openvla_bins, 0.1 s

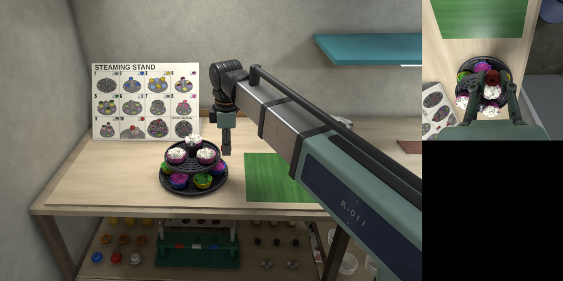R 45 20 906, 3 84 55, -2 55 -84, 29. Base. Camera 1456, -3 -84 -55

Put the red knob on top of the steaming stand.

116 120 129 128 108 115 37 128 128 128
